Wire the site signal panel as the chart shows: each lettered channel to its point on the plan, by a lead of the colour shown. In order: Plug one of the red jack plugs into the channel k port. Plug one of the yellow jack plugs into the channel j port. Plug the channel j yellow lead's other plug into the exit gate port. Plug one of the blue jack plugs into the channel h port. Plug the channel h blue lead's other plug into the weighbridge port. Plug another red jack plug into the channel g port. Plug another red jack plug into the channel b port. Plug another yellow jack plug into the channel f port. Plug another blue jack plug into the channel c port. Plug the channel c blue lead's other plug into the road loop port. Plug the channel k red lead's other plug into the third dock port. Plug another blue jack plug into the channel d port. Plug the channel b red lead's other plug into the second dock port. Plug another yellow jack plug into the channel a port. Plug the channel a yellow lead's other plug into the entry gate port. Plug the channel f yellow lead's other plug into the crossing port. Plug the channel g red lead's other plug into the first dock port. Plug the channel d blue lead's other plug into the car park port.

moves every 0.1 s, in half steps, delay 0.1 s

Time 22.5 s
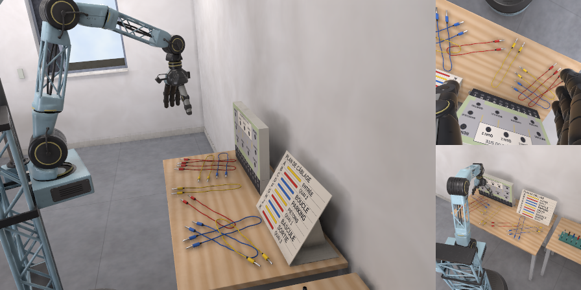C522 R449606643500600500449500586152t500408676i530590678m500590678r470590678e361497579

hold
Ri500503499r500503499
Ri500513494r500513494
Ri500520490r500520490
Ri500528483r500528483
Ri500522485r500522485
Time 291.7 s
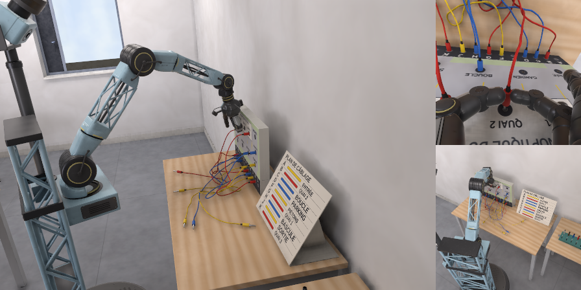C522 R515655689521596516474490596006t500483659i530595676m500512660r470595676e416547611

R498504501t500499500
Rt500499500m500501500
R494502499500498500500t500498500m500501500
R492502499500496497500m500502500
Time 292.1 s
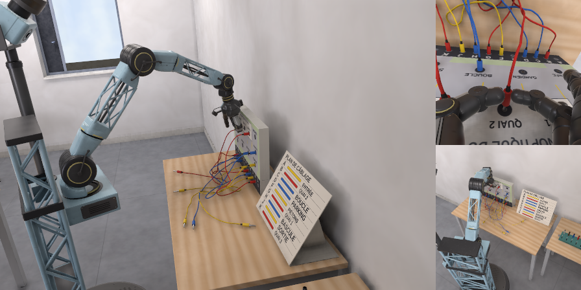C522 R515655689522596516474490596008t500482658i530595676m500514660r470595676e416547611

R488502497500494497500t500498500
R486502495500492497500t500506497i500528483m500492496r500527483
R488504494500492497500t500511495i500521488m500485492r500521488
R492506496502492496500t500515492i500508495m500480488r500508495
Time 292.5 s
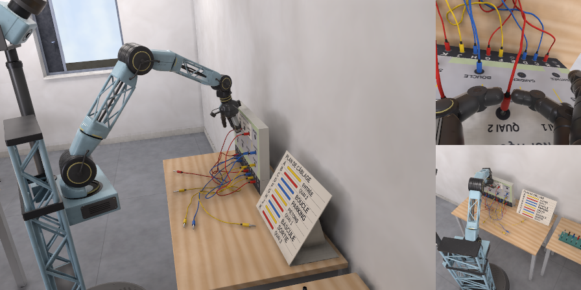C522 R513656689522596517469490595006t500483657i530609669m500512659r470608669e415545610

R496504498502494496500t500511494i500497502m500485491r500492505
R500504500500494497500t500512493i500498501m500486492r500492505
R504502502t500512493i500502499m500485492r500492505
R510502503i500502499m500484492r500492505
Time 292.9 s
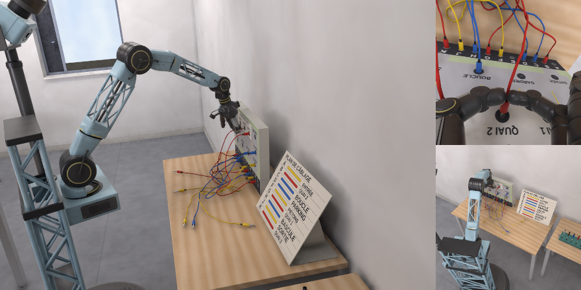C522 R513657688524595519465490593000t500485657i530606671m500508657r470607670e414544608

R517500505t500513493r500492505
R526500507
R535500508
R535502508
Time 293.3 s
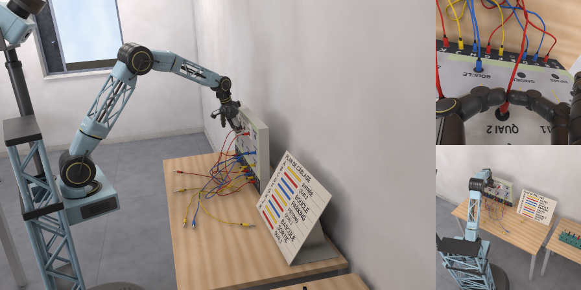C522 R514657689524595519465490593000t500485657i530609670m500509657r470599675e415545609

R536504507
R527504505t500512493i500501499m500485492r500502498
R524504504t500506497i500507495m500493498r500512492
R522504506t500499500i500512491m500503502r500520487
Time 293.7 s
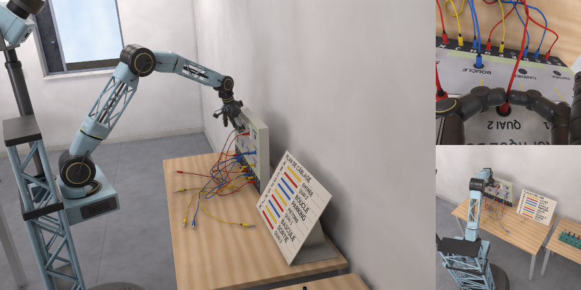C522 R517656689524595519466490593000t500485657i530609670m500509657r470599675e417547609

Rt500497500i500513489m500507503r500520487
R522504506t500497501i500510491m500507504r500514490
Rt500497501i500505496m500508504r500509493
R517502505i500503497m500508506
